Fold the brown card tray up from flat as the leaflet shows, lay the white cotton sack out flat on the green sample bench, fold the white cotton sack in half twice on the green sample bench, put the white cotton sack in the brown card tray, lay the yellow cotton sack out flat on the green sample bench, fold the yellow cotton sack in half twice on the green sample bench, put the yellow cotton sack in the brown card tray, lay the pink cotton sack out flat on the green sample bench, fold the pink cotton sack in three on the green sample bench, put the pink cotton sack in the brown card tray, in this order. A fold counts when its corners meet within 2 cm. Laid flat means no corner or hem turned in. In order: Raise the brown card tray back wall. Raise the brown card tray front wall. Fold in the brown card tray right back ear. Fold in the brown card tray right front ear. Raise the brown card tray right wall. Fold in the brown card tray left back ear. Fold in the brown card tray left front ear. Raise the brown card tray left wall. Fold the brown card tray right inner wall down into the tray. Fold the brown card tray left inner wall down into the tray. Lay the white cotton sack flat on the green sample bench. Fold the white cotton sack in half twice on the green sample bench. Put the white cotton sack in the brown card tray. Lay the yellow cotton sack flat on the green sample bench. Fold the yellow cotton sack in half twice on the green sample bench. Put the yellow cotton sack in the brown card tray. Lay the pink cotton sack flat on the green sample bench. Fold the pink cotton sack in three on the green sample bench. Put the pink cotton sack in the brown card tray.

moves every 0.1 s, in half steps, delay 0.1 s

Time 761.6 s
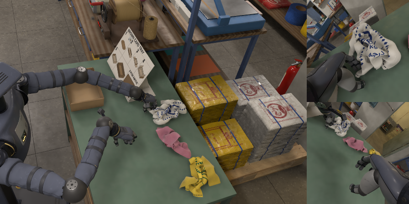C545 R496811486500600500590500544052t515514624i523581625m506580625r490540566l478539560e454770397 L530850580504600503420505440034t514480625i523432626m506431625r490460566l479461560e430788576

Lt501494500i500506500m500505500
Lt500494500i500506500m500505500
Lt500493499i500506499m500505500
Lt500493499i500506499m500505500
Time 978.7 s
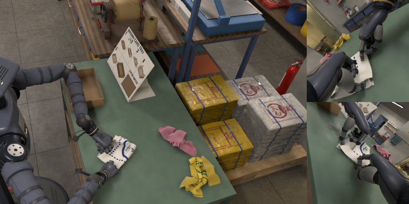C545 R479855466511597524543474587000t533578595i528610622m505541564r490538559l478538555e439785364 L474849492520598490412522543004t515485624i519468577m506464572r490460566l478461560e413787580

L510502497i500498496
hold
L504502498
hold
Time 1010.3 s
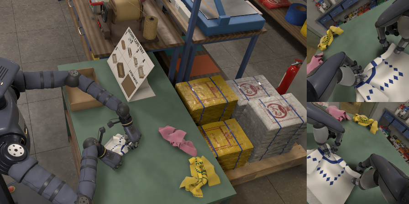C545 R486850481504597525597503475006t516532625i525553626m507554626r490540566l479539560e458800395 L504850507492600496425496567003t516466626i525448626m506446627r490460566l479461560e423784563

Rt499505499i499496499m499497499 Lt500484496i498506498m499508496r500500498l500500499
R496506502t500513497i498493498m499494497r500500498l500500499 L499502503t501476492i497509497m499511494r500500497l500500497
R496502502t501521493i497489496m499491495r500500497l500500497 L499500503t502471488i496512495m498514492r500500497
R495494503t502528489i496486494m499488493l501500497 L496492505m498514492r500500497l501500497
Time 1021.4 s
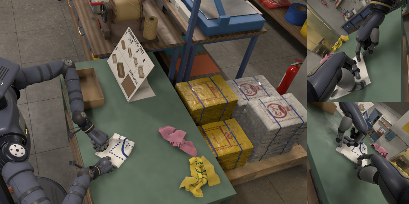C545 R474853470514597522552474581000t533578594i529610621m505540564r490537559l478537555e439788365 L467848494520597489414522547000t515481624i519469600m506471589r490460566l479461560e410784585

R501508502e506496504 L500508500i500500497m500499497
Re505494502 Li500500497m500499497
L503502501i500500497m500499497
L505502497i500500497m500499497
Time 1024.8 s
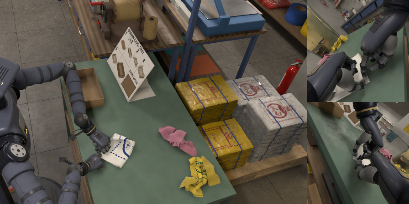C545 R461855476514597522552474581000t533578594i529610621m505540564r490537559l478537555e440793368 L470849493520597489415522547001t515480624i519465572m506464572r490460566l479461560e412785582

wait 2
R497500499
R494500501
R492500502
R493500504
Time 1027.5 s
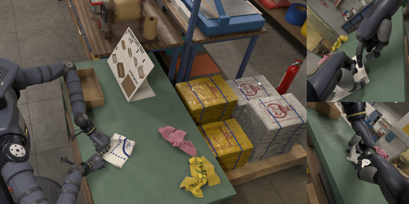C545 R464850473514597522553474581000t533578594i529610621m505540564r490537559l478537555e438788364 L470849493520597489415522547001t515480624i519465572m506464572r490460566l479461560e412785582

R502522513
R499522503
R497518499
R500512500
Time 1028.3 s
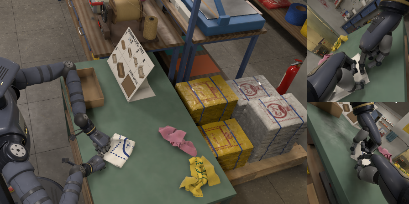C545 R464855475514596522552474581000t533578594i529611621m505540564r490537559l478537555e440792368 L470849493520597489415522547001t515480624i519465572m506464572r490460566l479461560e412785582

R500504482i499498501
R500504482i499497501
R501504479i499496502
R500502478
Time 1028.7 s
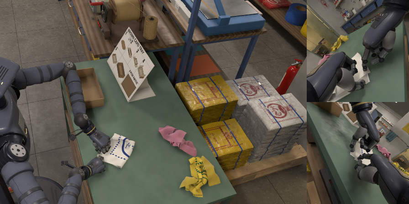C545 R464856471514596522552474581000t533578594i529612621m505540564r490537559l478537555e438791365 L470849493520597489415522547000t515480624i519465572m506464572r490460566l479461560e412785582

R500502478i499496502
R501502479i499496501
R501502479
R498502479
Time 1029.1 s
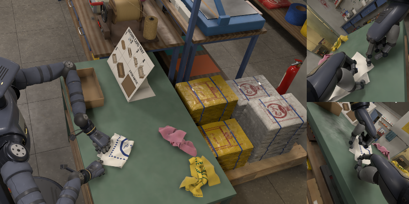C545 R464856467514596522552474581000t533578594i529610622m505540564r490537559l478537555e434788362 L470849493520597489415522547000t515480624i519465572m506464572r490460566l479461560e412785582

R500502482
R500502487
Ri500498501
hold
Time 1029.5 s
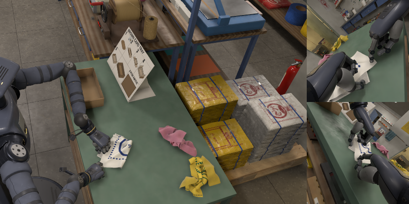C545 R464856463515596522552474581000t533578594i528609621m505540564r490537559l478537555e432786359 L470849493520597489415522547000t515480624i519465572m506464572r490460566l479461560e412785582

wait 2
L505502506
L508502512
L507502514
Ri501498500 L507502514
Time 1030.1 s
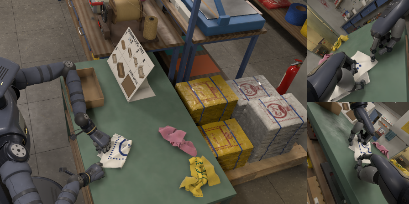C545 R464856463515596522552474581000t533578594i528610622m505540564r490537559l478537555e432785359 L470849493520597489415522547000t516480624i519465572m506464572r490460566l479461560e411785583

L507502514
L507502514
L510502515
L509502513
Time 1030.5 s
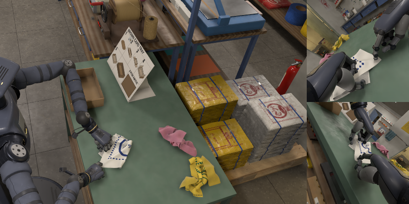C545 R464856463514596522553474581000t533578594i529610621m505540564r490537559l478537555e432785359 L472849496520597489415522547000t516480624i519465572m506464572r490460566l479461560e410784584

L505502509
hold
Ri500499501 L501502502
hold
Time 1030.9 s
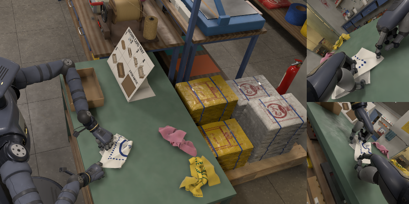C545 R464856463514596522553474581000t533578594i529609621m505540564r490537559l478537555e432785359 L473849498520597489415522547000t516480624i519465572m506464572r490460566l479461560e410783585

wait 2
R497502504 L499502498
R495502507i499498501 L498502496
R489502510 L496502493
R488502513 L495502491
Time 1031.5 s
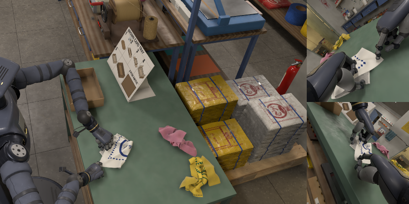C545 R463856464514596522553474581000t533578594i529610621m505540564r490537559l478537555e432786360 L473849498520597489415522547000t515480624i519465572m506464572r490460566l479461560e410784585

R487502514 L495502491
R487502514 L495502491
R489502514i501497501 L495502489
R489502514 L494502488
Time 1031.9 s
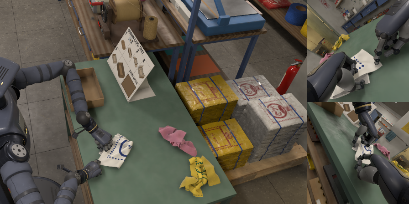C545 R460856467514596522553474581000t533578594i528610621m505540564r490537559l478537555e433788361 L472849496520597489415522547000t515480624i519465572m506464572r490460566l479461560e410784584

R492502515 L494502488
R494502514 L496502488
R497502511 L497502490
R497502508 L496502493
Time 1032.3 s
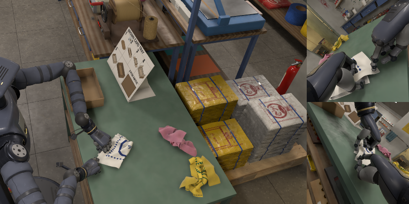C545 R458856470514596522553474581000t533578594i529610621m505540564r490537559l478537555e435790363 L471849494520597489415522547000t515480624i519465572m506464572r490460566l479461560e411785583

hold
hold
L499502498
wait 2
R500496500 L500496500
R500486500 L500488500e503484501
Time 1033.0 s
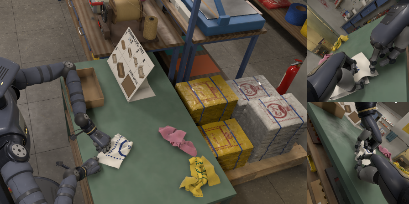C545 R458856471514596522553474581000t533578594i529610622m505540564r490537559l478537555e436791363 L470849493520597489415522547000t515480624i519465572m506464572r490460566l479461560e411786582

R501476502 L505478502
R499472503i500501499 L512472505
R497476504i500502499 L529478517
R495484507 L545488526
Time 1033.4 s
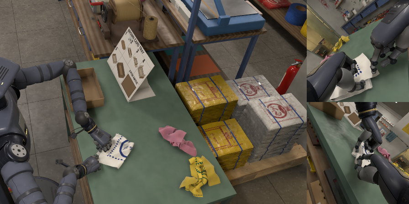C545 R458852471514597522553474581000t533578594i529608622m505540564r490537559l478537555e436789363 L472845494520597489415522547001t515481624i519465572m506464572r490460566l479461560e412781583

R493488508 L554494531
R493490508 L555494533
R495492507 L545496526e504480495
R496494506 L531496518e507484492
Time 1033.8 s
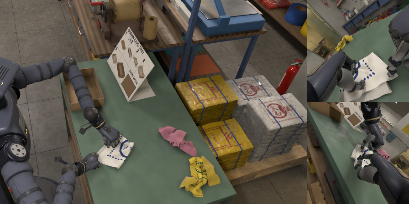C545 R457849472514597522553474581000t533578594i529609621m505540564r490537559l478537555e436789363 L483843500519597489415522547001t515481624i519465572m506464572r490460566l479461560e413777583

R497496504 L516498510e504488495
R498498501e504496500
hold
hold
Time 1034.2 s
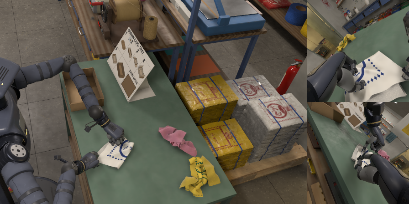C545 R456848473514597522552474581000t533578594i529609621m505540564r490537559l478537555e437789364 L487843502520597489415522547001t515481624i519465572m506464572r490460566l479461560e413774582

hold
hold
Rt500498502m500500501
Rt499484516i498499501m500499512
Rt494457530i496498502m500510540r500501501l500501501
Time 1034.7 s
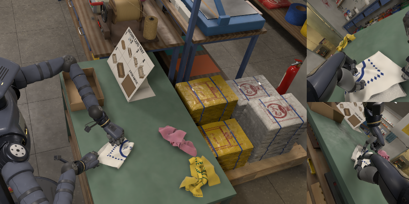C545 R456848473514597522553474581000t533577596i529610621m505540565r490537559l478537555e437789364 L487843502520597489415522547001t515481624i519465572m506464572r490460566l479461560e413774582

Rt489431528i495496503m500541557r500501503l501501501 L500500500
Rt486429513m501564546r500502506l501501504
Rt487449499m501556520
Rm501531502
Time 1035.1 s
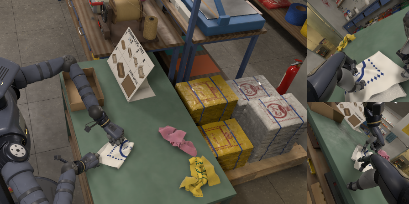C545 R456848473514597522552474581077t521505627i524606624m505588626r490539563l479538557e438789364 L487843502520597489415522547001t515481624i519465572m506464572r490460566l479461560e413774582

Rt496489497r500501501
Rt499497499r500501501l500501501
Rt500505501i500498501m500498500 Lt500503501i500501509m500499512
R503496501496492502500t500517502i500489501m500489500 L494494514t500503500i502485540m500470548
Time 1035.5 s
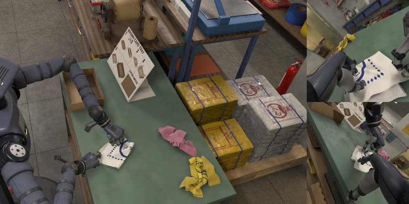C545 R456848473514597522553474581096t515488623i524605624m506606625r490540566l479539559e438789364 L487843502520597489415522547001t515481624i519465573m506464573r490460566l479461560e413774582

R507490501492480502500t500516501i500489501m500488500 L490488532502498504500t500502500i504459551m501459550
R513484503489468501500t500512500i500489500m500488500 L483480556503496505500i504459537m501469531
R518480504486460503500t500510500i500490500m500488500 L476474573504496507500i502474512m501481508
R522474504484456504500i500489500m500488500 L474472581504494507500i501491502m500493502
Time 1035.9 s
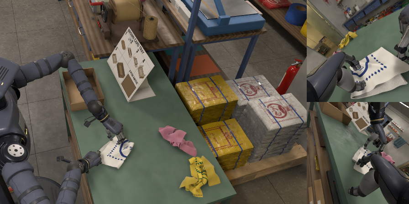C545 R458846473510598517538480591071t515506624i524592626m506592625r490540566l479539560e439785364 L484840511517598491413520546040t515483624i523428624m506429624r490460566l479461560e410771586

R521472505484454504500t500508500i500489500m500488500e532460524 L474470581504494507500e457446535
R521474505484452504500t500504500i500491500m500495500 L474470581503496510500
R521474505484452504500t500503500i500496500m500495500 L474468581505496509500
R516478505487452505500t500503500i500498500 L476472575504496507500
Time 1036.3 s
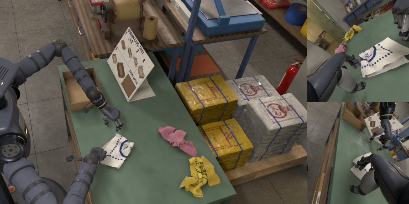C545 R463840474503600507505493600051t515514625i524579626m506580625r490540566l479539560e446778369 L478833529512599494411513543045t515483624i524423626m506423625r490460566l479461560e400760595

R513482509488450504500i500498499 L479478565504496507500
R508492512492448502500t500511499i500493499m500494499r500500498l500500498 L487484540
R504502516497448499500t500501500i501500500m501500500r499500500l501500500 L496494518502498504500
R500510518501448497500i500502500m500501500r500500501
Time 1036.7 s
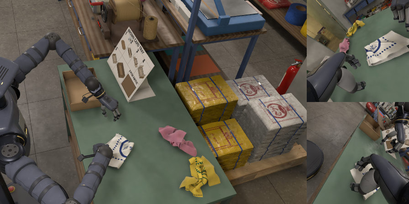C545 R465837476500600500467500595039t515520624i524574625m506575625r490540565l478539559e453777378 L474829541509600496409509541046t515483624i524423626m506423625r490460566l479461560e391754600

R498514519501450497500l500500501e528512546
R498512519502450499500e527506545
R498512519502448499500t500499500
R500510518503448496500
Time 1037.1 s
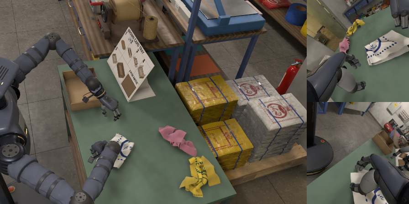C545 R465840480501600502434499575045t515517625i524577625m506577625r490540566l478539560e459779388 L475829541508600497409508540046t515483624i524423626m506423625r490460566l479461560e391753600

R500510518503450496500
R498514514501454497500
R500518513501458497500
R501524511502470499500
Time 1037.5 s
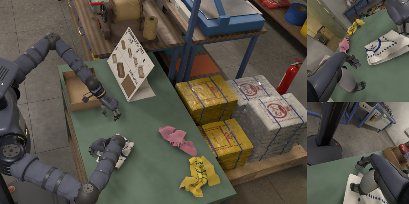C545 R465843483502600504411500546046t515517625i524577625m506577625r490540566l478539560e464782398 L475829541508600497409509540046t515483624i524423626m506423625r490460566l479461560e391753600

R498534505500486500500e506512524
R498534501e502510513
R502528499e500508504
R499518498
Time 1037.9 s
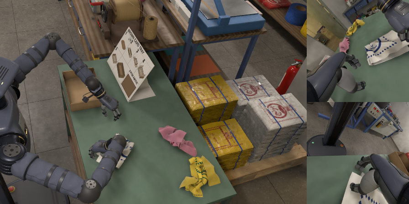C545 R465849485502600505407500537046t515517625i524577625m506577625r490540566l478539560e466785404 L475829541508600497409509540046t515483624i524423626m506423625r490460566l479461560e391753600

hold
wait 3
R500502500
R500504500
R500506500
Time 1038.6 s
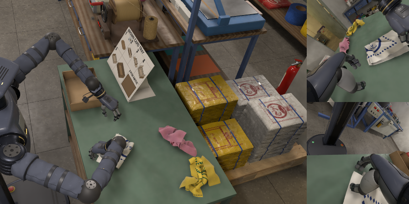C545 R465851484502600505407500537046t515516625i524577625m506577625r490540566l478539560e466785404 L475829541508600497409509540046t515483624i524423626m506423625r490460566l479461560e391753600

R500508500
L500500500
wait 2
Rt500501500i500500501m500499500
Rt500505500i500496501m500495500
Ri500496500
Rt500505500i500494500m500495500
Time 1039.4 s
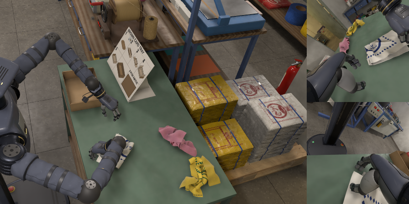C545 R465851485502600505407500537044t515517625i524577626m506576625r490540566l478539560e466786404 L474829541508600497409509540046t515483624i524423626m506423625r490460566l479461560e391753600

Rt500505500i500494500m500495500
Ri500495500m500495500
Rt500505500i500494500m500495500
R502508499t501505500i500493500m500495500
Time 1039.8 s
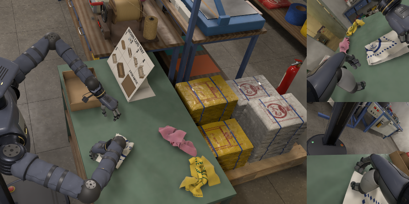C545 R465851485502600505407500537034t514522625i524573626m506569625r490540566l478539560e466786404 L474829541508600497409509540046t515483624i524423626m506423625r490460566l479461560e391753600

Rt501505500i500493500m500495500
Rt501505500i500493500m500495500
R502508499t500506500i500492499m500495500
Rt500506500i500492499m500495500
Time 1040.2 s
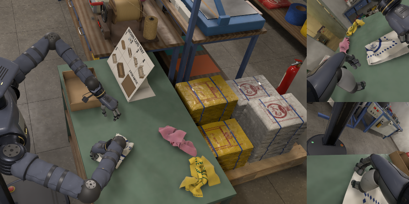C545 R465851485502600505407500537024t515526625i524567626m506563625r490540566l478539560e466786404 L474829541508600497409509540046t515483624i524423626m506423625r490460566l479461560e391753600

Rt500506500i500492499m500495500
Rt501506500i500495500m500495500
R499506498t501506500i500495500m500494500
Rt501506500i499495500m500494500
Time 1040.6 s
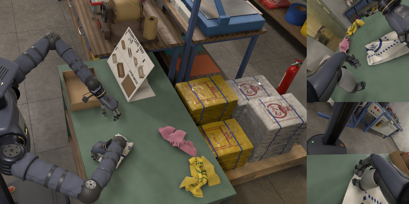C545 R465851485502600505407500537011t514532625i524558625m506557626r490540566l478539560e466786404 L474829541508600497409509540046t515483624i524423626m506423625r490460566l479461560e391753600

Rt501507500i499494500m500494500
Rt501507500i500494500m500494500
Rt501507499i500494499m500495499
Ri500497499m500497498
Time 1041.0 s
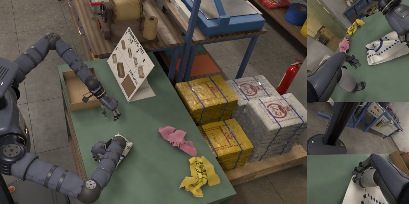C545 R465851484502600505407500537001t514537626i524553626m506551627r490540566l478539560e466785404 L474829541508600497409509540046t515483624i524423626m506423625r490460566l479461560e391753600

R500508500t501511497i498495498m500495497r500500499l501500499
Rt502516495i498494498m499493496r500500497l501500497
Rt502516495i498493498m499492496
Rr500500497l501500497
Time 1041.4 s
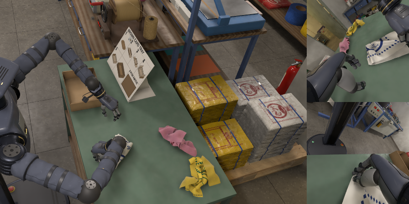C545 R465851484502600505407500537000t514538626i524551626m507551627r490540564l479539558e466785404 L474829541508600497409509540046t515483624i524423626m506423625r490460566l479461560e391753600

Rr500500497l501500497
Rt502516495r500500497
Rr500500497l500500498
Rr500500497l500500498
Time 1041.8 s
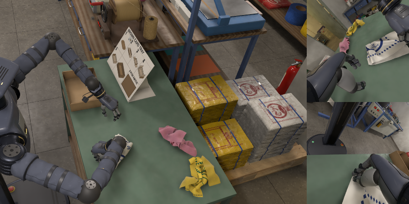C545 R465851484502600505407500537000t514538625i524550626m507551627r491540561l480539555e466786404 L474829541508600497409509540046t515483624i524423626m506423625r490460566l479461560e391753600

R498506501t503522491i497491496m498488494
Rt503527489i496489495m498486493r499501498l500501498
R500504500t503526489m499485492
R502500499
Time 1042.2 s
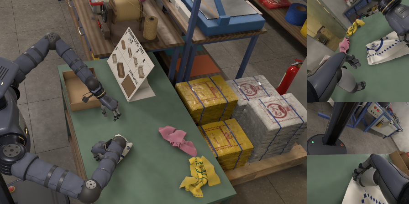C545 R465851485502600505407500537000t515541625i523546624m505551627r490540558l479540552e466786404 L474829541508600497409509540046t515483624i524423626m506423625r490460566l479461560e391753600

R508488494r500501499l500501499
R519470488
R526454485r500501499l500501499
R530446480r500501499
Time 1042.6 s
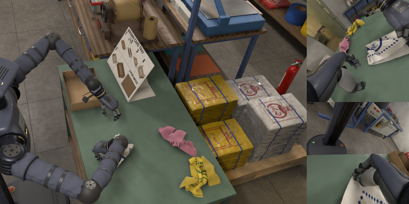C545 R468846483502600505407500537000t514542624i523547625m505551627r490541557l478541551e466784403 L475829541508600497409509540046t515483624i524423626m506423625r490460566l479461560e391753600

R529450483
R522464486r500502499
R514478493
hold
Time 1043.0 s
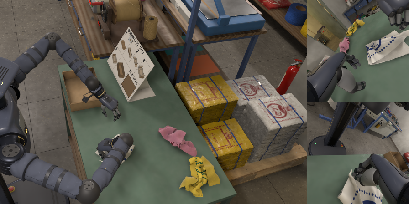C545 R473837479502600505407500537000t514545624i523549625m505547625r490543556l478541551e465780401 L475829541508600497409509540046t515483624i524423626m506423625r490460566l479461560e391753600

hold
hold
Rt502508497i499497498m501498497r500499501l500500501
Rr500499503l501499502
Rt502510496i499495498m500497497r500499503l501499503
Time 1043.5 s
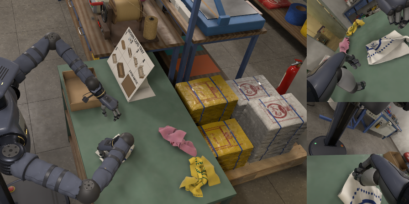C545 R474836479502600505407500537000t514545624i523549625m505548625r490543556l478541551e465780401 L474829541508600497409509540046t515483624i524423626m506423625r490460566l479461560e391753600

Rt502518492i498490496m499491495r500500501l501500501
Rt502520491m499490494
Rt502518492m500491495r500500498l500501499
R499500498t502516493i496492496
